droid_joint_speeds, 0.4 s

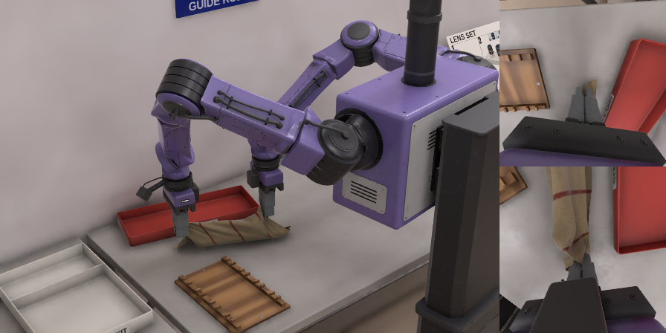R joints 100 -2 60 90 -58 -71 37, 399 83 863, -1 0 -100, 93 -36 -1, 7. L joints 127 37 18 105 -51 -48 -61, 479 294 865, 1 -1 -100, 94 -35 1, 6. Torso joints 780. Base. Camera -719 1210 1815, 64 -61 -46, -70 -71 -2

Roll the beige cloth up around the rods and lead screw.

[-0.13, -0.14, 0.05, -0.32, 0.06, -0.11, -0.10, 0.92, -0.11, 0.05, 0.05, -0.21, 0.08, -0.07, -0.18, 0.98, 0.003, 0.000, 0.000, 0.000]
